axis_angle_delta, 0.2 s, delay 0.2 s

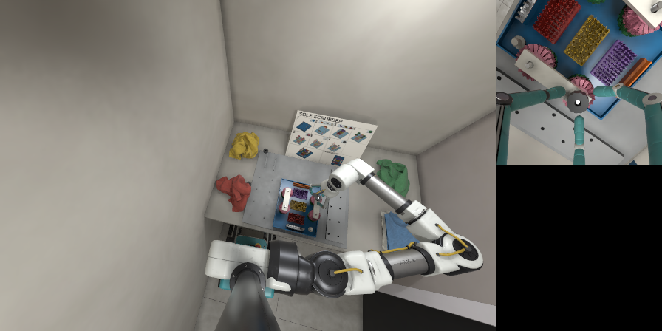R 359 -308 910, 0 0 -100, 100 6 0, 46, tips 0 -29 199, 26 15 199, -26 15 199. Base. Camera 45 -1 1906, 40 7 -92, 16 -99 -1

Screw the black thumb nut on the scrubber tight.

position: 0.0 0.0 0.0; rotation: 0.00 0.00 1.00 25.9; gripper: 4.6; thumb: 0.0 0.0 0.0; index: 0.0 0.0 0.0; middle: 0.0 -0.1 0.0
base: 0.0 0.0 0.0
